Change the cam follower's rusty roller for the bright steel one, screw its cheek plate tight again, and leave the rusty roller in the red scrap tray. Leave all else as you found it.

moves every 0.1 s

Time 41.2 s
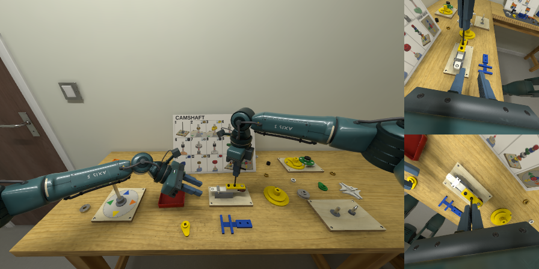C528 R536595348501600497554502584004e595536303 L503601336585553500500500400030e396565291

R501502500501492500500
R500501500500492499500
R500502500500493499500
R500500500500503500500
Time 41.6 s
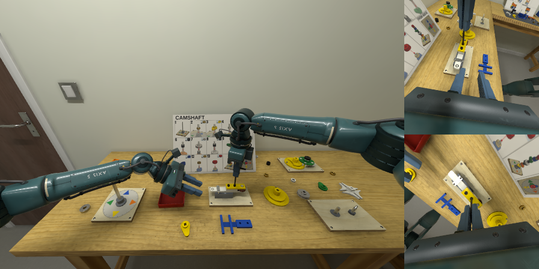C528 R536596348502600498544501590004e595536303 L503601336585553500500500400030e396565291

R501500500500506501500
hold
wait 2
R500501500
R500502500
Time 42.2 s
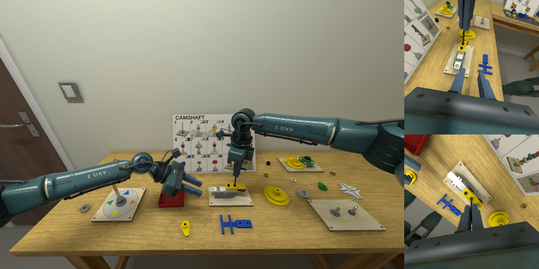C528 R536596348501600498549502587004e595536303 L503601336585553500500500400030e396565291

R500503500
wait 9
R500504500
hold
R500505500
hold
R500505500500496500500
R500505500500489500500
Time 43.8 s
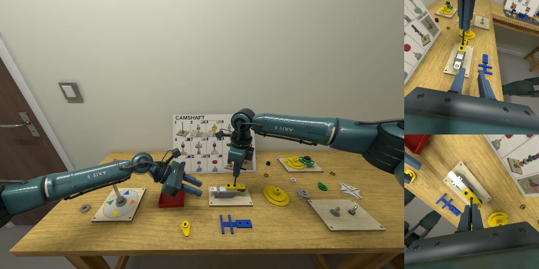C528 R536596348501600498545501589004e595536303 L503601336585553500500500400030e396565292

R500505500500484500500
R500506500500483500500
R501505500500483500500
R501505500500483500500
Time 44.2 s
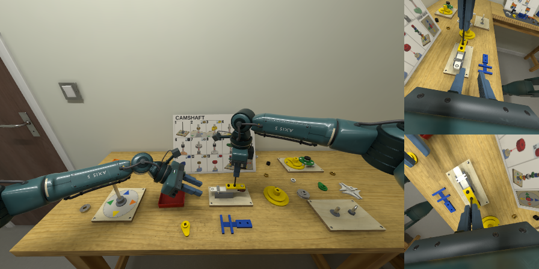C528 R536596348501600499521501598004e595537303 L503601336585553500500500400030e396565292

R501505500500483500500
R501505500500483500500
R501505500500483500500
R500505500500483499500
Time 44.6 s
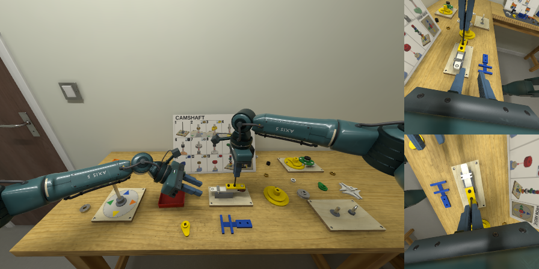C528 R536596348501600500496501600004e596538303 L503601336585553500500500400030e396565292

R500505500500483499500
R501505500500483500500
R501505500500483500500
R501506501500483500500
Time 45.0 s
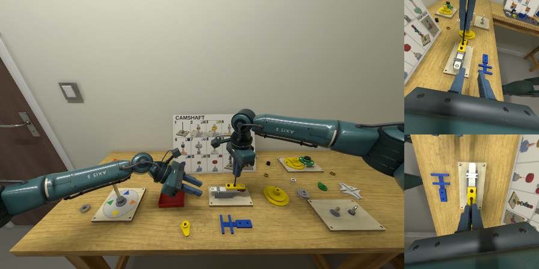C528 R536596348502600500471500596004e596538303 L503601336585553500500500400030e396565292

R500505500500483499500
R500505500500483499500
R501505500500483500500
R501505500500483500500
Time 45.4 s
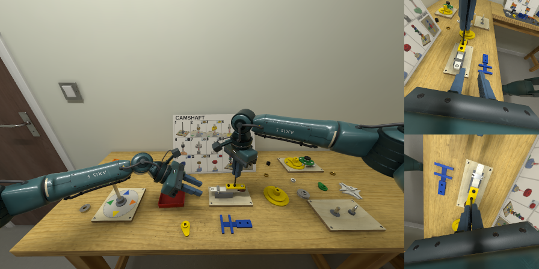C528 R536596348502600501448500585004e596539303 L503601336585553500500500400030e396565292

R501505501500483500500
R501506501500483500500
R501505501500483500500
R500505500500483499500
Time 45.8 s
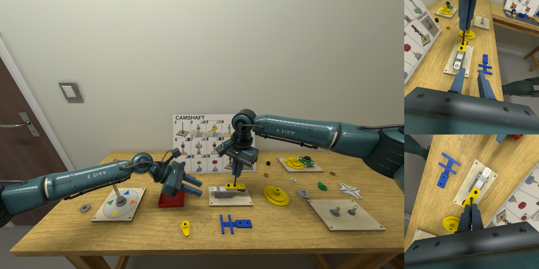C528 R536596348501600501430500571004e597539303 L503601336585553500500500400030e396565292

R500505500500483499500
R500505500500482500500
R500505500500483500500
R500505500500483500500
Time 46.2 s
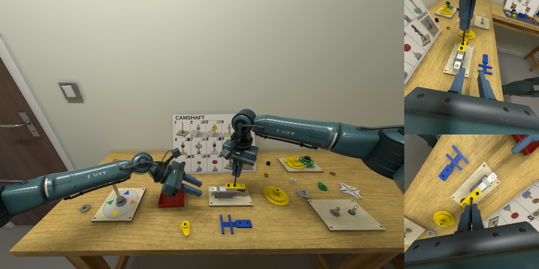C528 R535596347501600502413500549004e597540303 L503601336585553500500500400030e396565292

R500505500500483500500
R500506500500483500500
R500505500500483500500
R500505500500482500500
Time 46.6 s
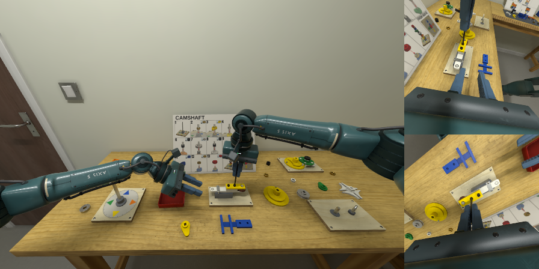C528 R535596347501600502403500525004e597540303 L503601336585553500500500400030e396565292

R500505500500483500500
R500505500500483500500
R501506500500483501500
R501505500500483501500
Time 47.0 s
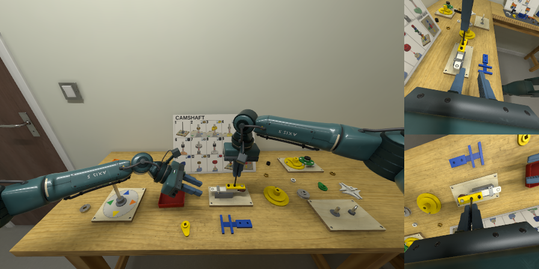C528 R535595347499600503400499500004e598541302 L503601336585553500500500400030e396565292

R500505500500483500500
R500505500500483499500
R501503500500488500500
R500499500500496500500
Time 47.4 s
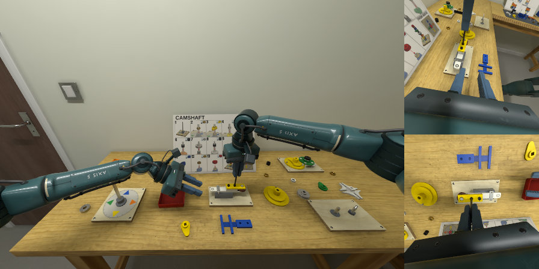C528 R536595347499600503402500480004e598541302 L503601336585553500500500400030e396565292

R500499500500502500500
R500499500500504500500
R500498500500504500500
R500497500
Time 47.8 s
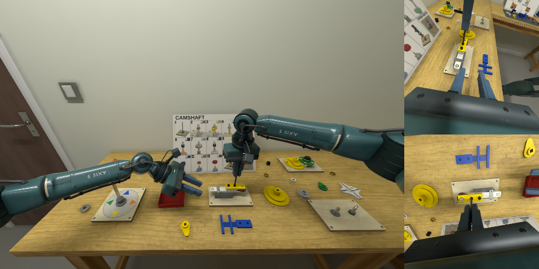C528 R535595347499600503401500485004e598541302 L503601336585553500500500400030e396565291

R500497500
R500497500
R500498500
hold
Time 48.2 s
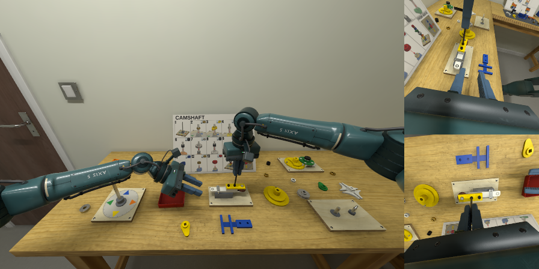C528 R535594347499600503401500485004e598540302 L503601336585553500500500400030e396565291

hold
R500500500
hold
R500500500499500500500
hold
R500501500499503500500
R500501501499518500500
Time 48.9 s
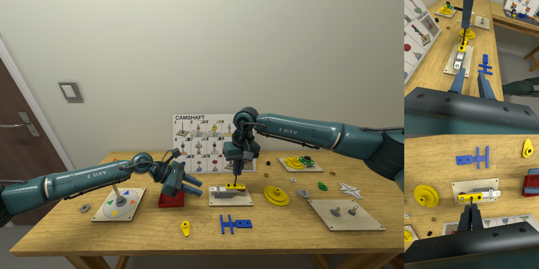C528 R535594347500600502401500487004e597541302 L503601336585553500500500400030e396565291

R500500501499534500500
R500499500500540500500
R500499500500541500500
R500500500500541500500
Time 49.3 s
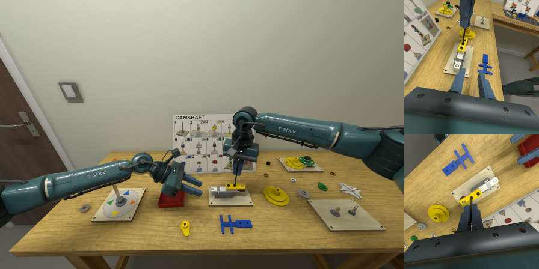C528 R536594347500600501409500542004e597540302 L503601336585553500500500400030e396565291

R500500500500542500500
R500500500500542500500e499495500
R500500500500542500500
R500500500500541500500
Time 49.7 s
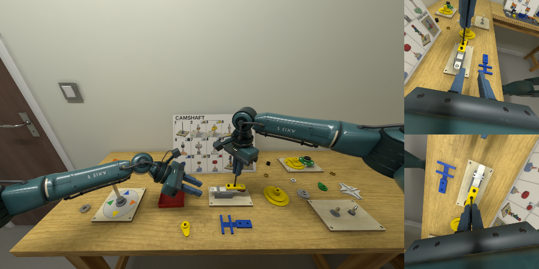C528 R536594347501600500453500588004e596539303 L503602336585553500500500400030e396565291

R500500500500541500500
R500500500500542500500
R500500500500542500500
R501500500500542500500
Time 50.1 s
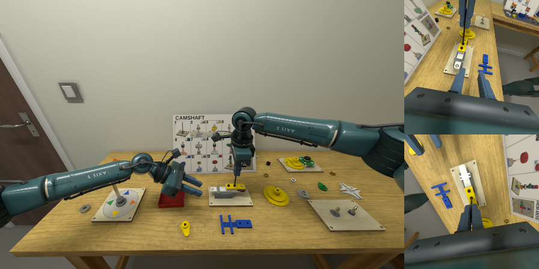C528 R536594347501600500514500599004e596539303 L503602336585553500500500400030e396565291

R501500500500542500500
R500500500500542500500e498493500
R500500499500542500500
R500499499500542500500
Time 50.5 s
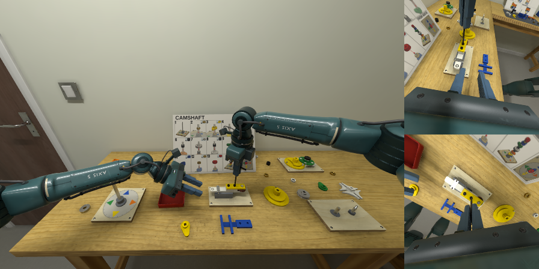C528 R536594347501600499571500570004e596537302 L503602336585553500500500400030e396565291

R500500500500541500500
R500500500500541500500
R499500499500539500500
R500500500500524500500
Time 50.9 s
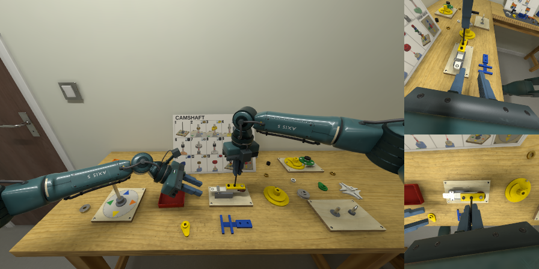C528 R537594347500600499599500516004e596536302 L503601336585553500500500400030e396565291

R500500500500508500500
hold
hold
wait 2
R500502500
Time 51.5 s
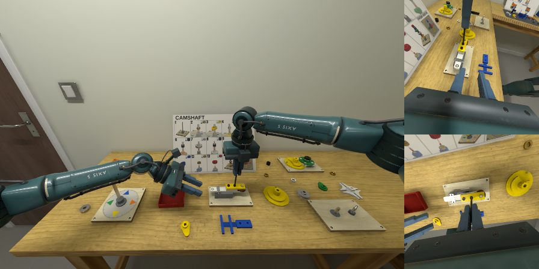C528 R536594347500600499600500509004e596536302 L503602336585553500500500400030e396565291

R500503500
R500503500
R500503501
R500503501
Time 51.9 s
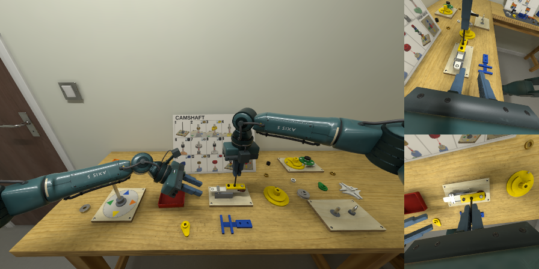C528 R536595347500600499600500509004e596536302 L503601336585553500500500400030e396565291

R500503500
R500503500
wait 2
R500504500
R500503500
hold
R501504500
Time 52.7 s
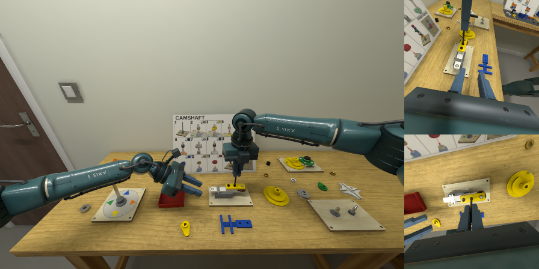C528 R536596347500600499600500509004e596537303 L503602336585553500500500400030e396565292

R501505500
hold
R500505500499494499500
R500505500499484499500
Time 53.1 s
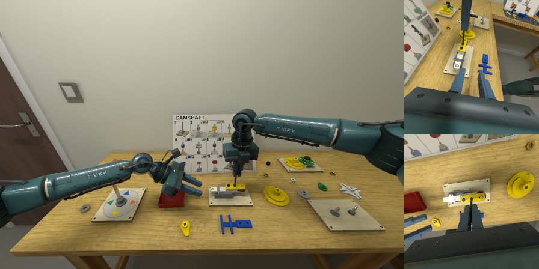C528 R536596347500600499599500512004e596537303 L503601336585553500500500400030e396565292

R501505500500476500500
R500505500500474500500
R501505500500474500500
R501505500499473500500
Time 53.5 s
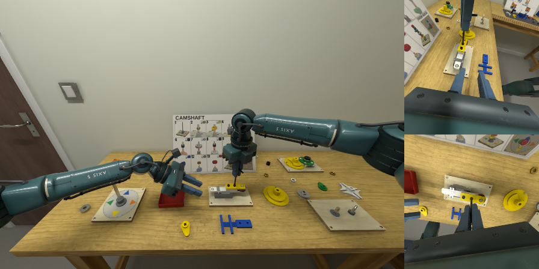C528 R536596347501600499588500548004e596538303 L503601336585553500500500400030e396565292

R501505500499473500500
R501505499500474500500
R501505500500474500500
R500505500499473499500
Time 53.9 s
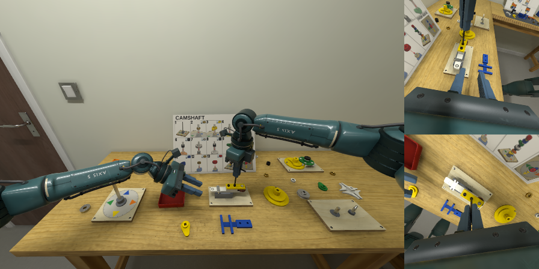C528 R536596347500600500563500578004e596539303 L503601336585553500500500400030e396565292

R500505500499473499500
R501505499500473500500
R501505499500473500500
R501505500499474500500
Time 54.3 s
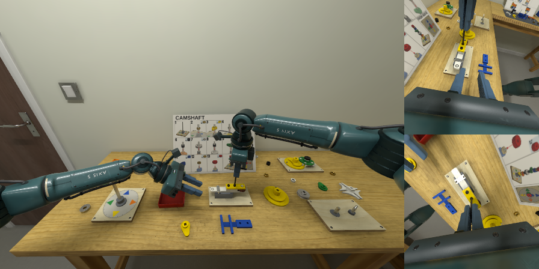C528 R536595347501600501527499596004e596539303 L503601336585553500500500400030e396565292

R501505500499474500500
R501505500500473500500
R500505500500473499500
R500506500499473499500
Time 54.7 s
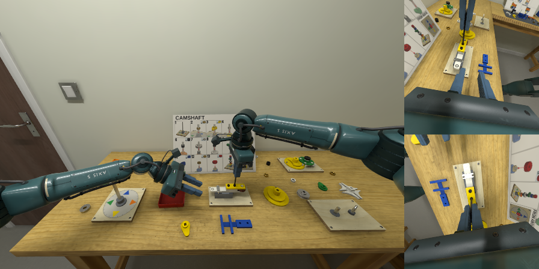C528 R536595348501600501487499599004e597540303 L503601336585553500500500400030e396565292

R501505500499474500500
R501505499500474500500
R501505500500473500500
R500505499500473499500
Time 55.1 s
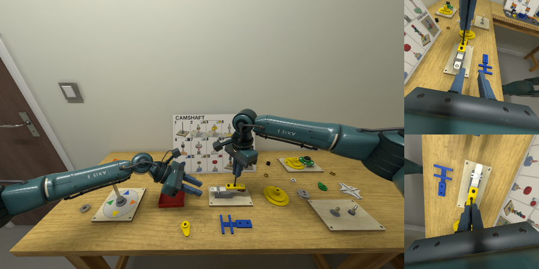C528 R536595348500600501454499589004e597541303 L503601336585553500500500400030e396565292

R500505499500474499500
R500505500499473499500
R501505500499473500500
R500505500499473500500
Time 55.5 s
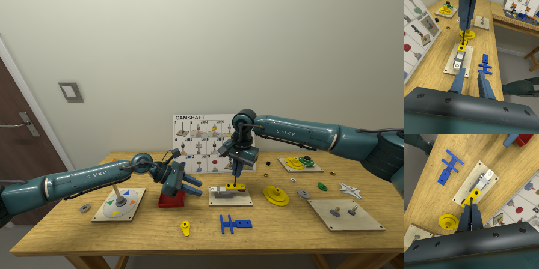C528 R536595347500600501420500560004e597542303 L503601336585553500500500400030e396565292

R501505500500473500500
R500506499500473499500
R500505499500474499500
R500506500499473500500
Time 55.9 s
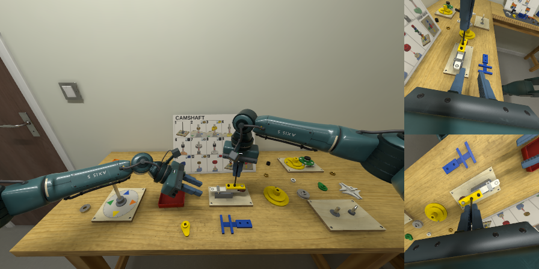C528 R535595347500600502403500524004e597542303 L503601336585553500500500400030e396565292

R500505500499473500500
R500505500499473500500
R501503499500480500500
R501500499500493500500
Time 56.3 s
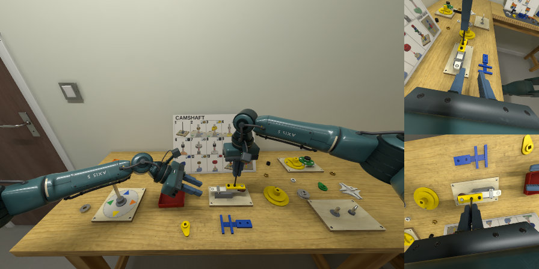C528 R535595347499600502401499488004e598543303 L503602336585553500500500400030e396565292

R500499499500501499500
R500499500499504499500
R500498500499504500500
R501497500
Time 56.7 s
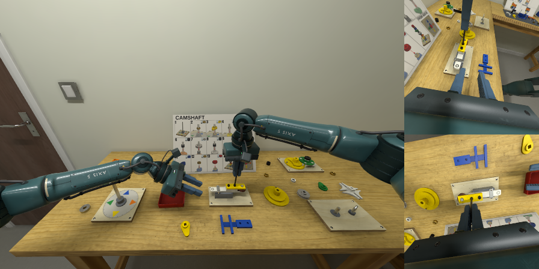C528 R536595347500600501400500491004e597543302 L503601336585553500500500400030e396565291

R500497500
R500497500
R499498500
hold
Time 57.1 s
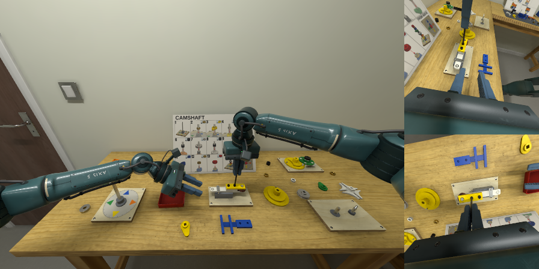C528 R535594347500600501400500492004e597542303 L503601336585553500500500400030e396565291

hold
R500500500
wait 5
R500500500500510500500
R500500500500527500500
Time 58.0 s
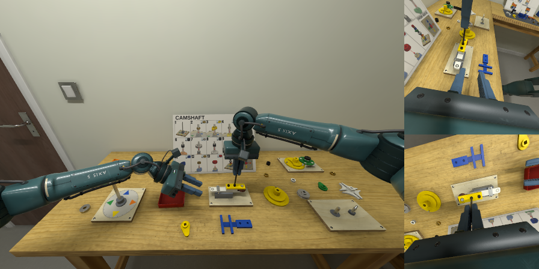C528 R535594347500600501400500504004e597542303 L503601336585553500500500400030e396565291

R500500500500538500500
R500500500500541500500
R500500500500541500500
R500500499500542500500
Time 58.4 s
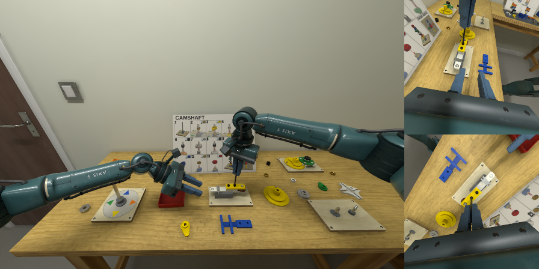C528 R536594347500600501421500562004e597542303 L503602336585553500500500400030e396565291

R500500499500541500500
R500500500500541500500
R500500500500542500500e499495500
R500500500500542500500
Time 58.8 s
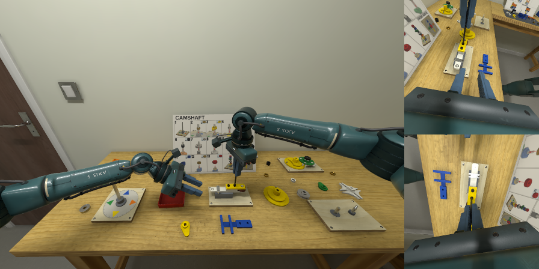C528 R536594347501600500474500596004e597541303 L503601336585553500500500400030e396565291

R500499500500542500500
R500500499500542500500
R500500499500541500500
R500500500500541500500
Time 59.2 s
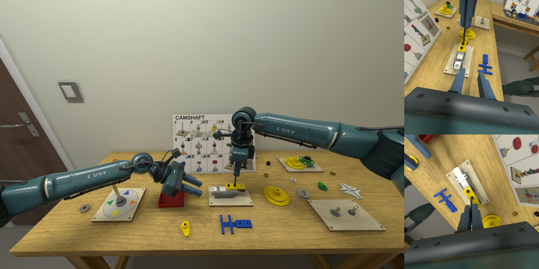C528 R536594347501600500536500593004e596540303 L503602336585553500500500400030e396565291

R500500501500542500500
R500500500500542500500
R500499500500542500500
R501499500500542500500e499494500
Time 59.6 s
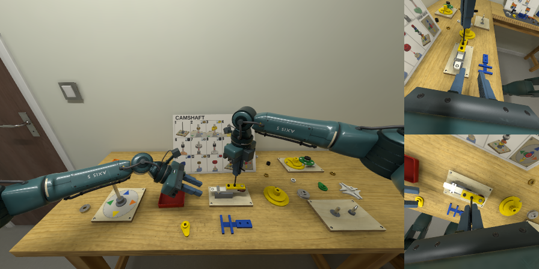C528 R536594347500600499585500553004e596540303 L503602336585553500500500400030e396565291

R500500500500541500500
R499500500500542500500
R500500500500533500500
R500500500500515500500
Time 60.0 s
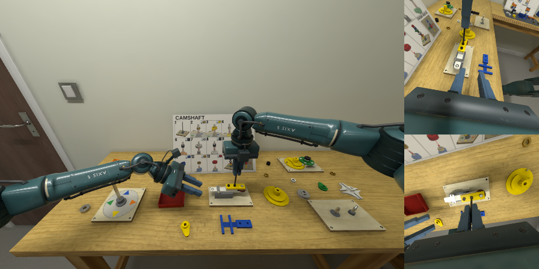C528 R536594347500600499600500502004e596539303 L503602336585553500500500400030e396565291

R500500500
R500500500500500500500
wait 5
R501500501
hold
R500500500
hold
hold
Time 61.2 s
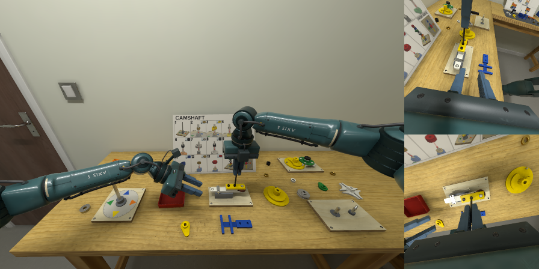C528 R537594347500600499600500502004e596539303 L503602336585553500500500400030e396565291

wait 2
R500501500
R500502500
R500503500
R500503500
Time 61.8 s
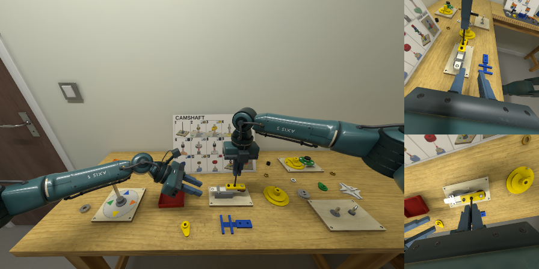C528 R536595347500600499600500502004e596539303 L503602336585553500500500400030e396565291

R500502500
R500503500
hold
hold
hold
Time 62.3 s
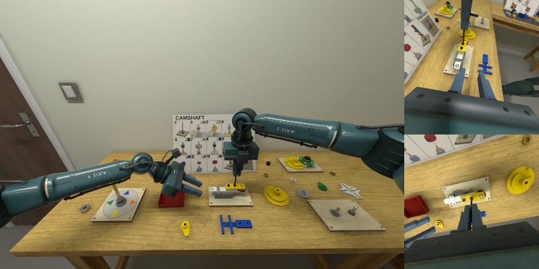C528 R536595347500600499600500502004e596539303 L503602336585553500500500400030e396565291

hold
R500501500
R500502500
R500503500
R500504500
hold
R501505500
R501505500499494500500
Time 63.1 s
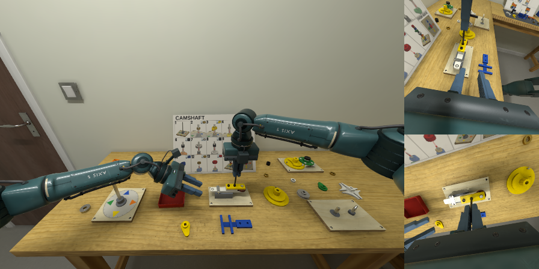C528 R537596347500600499600500503004e596540303 L503602336585553500500500400030e396565292

R501505500499484500500
R500505500500476499500
R500505500500474499500
R501505500500474500500
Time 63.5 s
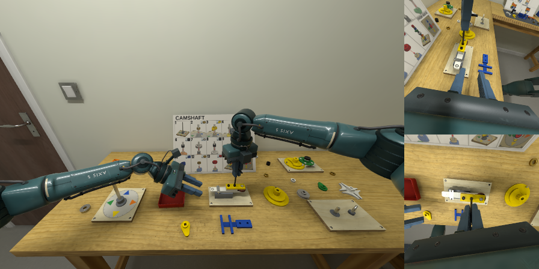C528 R536596347501600499593500537004e596540303 L503602336585553500500500400030e396565292

R500505499500473500500
R500505500499473500500
R501505500499474500500
R501505500499474500500
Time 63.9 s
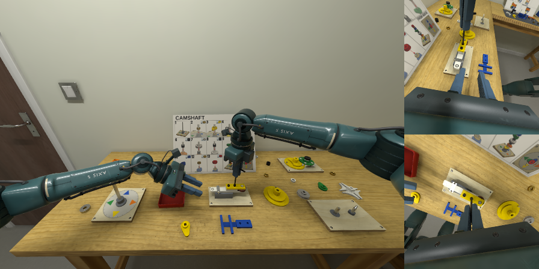C528 R536595347501600500571500570004e596541303 L503602336585553500500500400030e396565292

R501505500500474500500
R501505500500473500500
R500505500499473500500
R500505500499474499500
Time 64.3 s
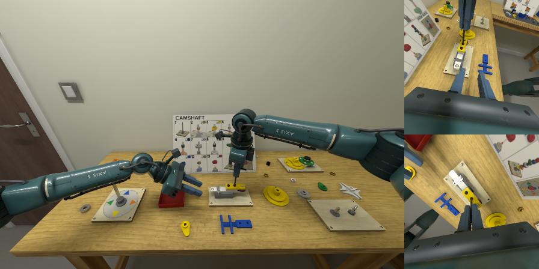C528 R536595348501600500538500592004e596541303 L503602336585553500500500400030e396565292

R501505500500474500500
R500505500500473500500
R500505501499473500500
R501505501499474500500
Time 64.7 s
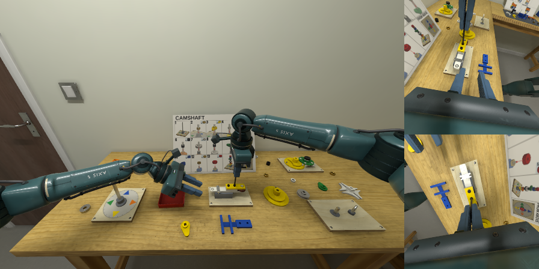C528 R536595348501600500499500600004e596542303 L503602336585553500500500400030e396565292

R500505500500474500500
R500505500500473500500
R500506500500473500500
R501505500500473500500
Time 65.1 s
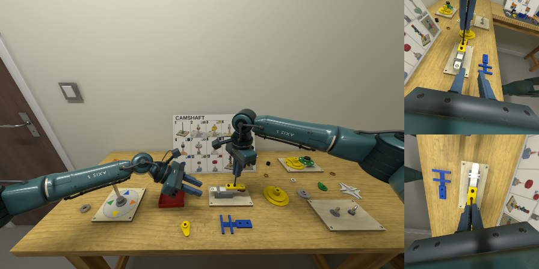C528 R536595348501600501460500591004e597543303 L503602336585553500500500400030e396565292

R501505500500474500500
R501505500500474500500
R500505500500474499500
R500505500500473499500
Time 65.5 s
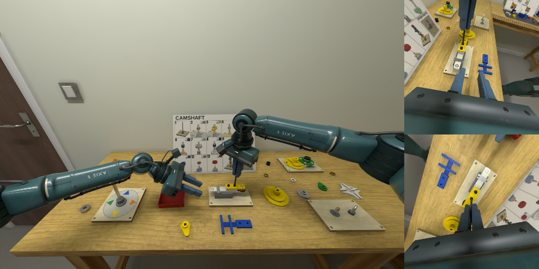C528 R536595347501600502428499569004e597543303 L503602336585553500500500400030e396565292

R500505500499473499500
R500505500499473500500
R500505500500474500500
R500506500500474500500
